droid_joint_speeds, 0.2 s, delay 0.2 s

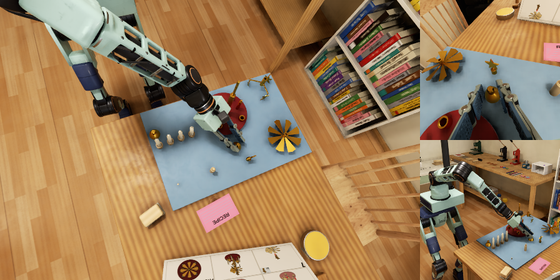R joints 5 66 40 103 20 -29 122, 628 339 51, 61 44 -65, 59 -81 0, 30. Torso joints 346. Base. Camera 737 122 701, -22 19 -96, 36 93 10

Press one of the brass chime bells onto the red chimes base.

[0.00, -0.01, 0.00, 0.01, 0.00, 0.00, 0.00, 1.00, 0.000, 0.000, 0.000, 0.00]
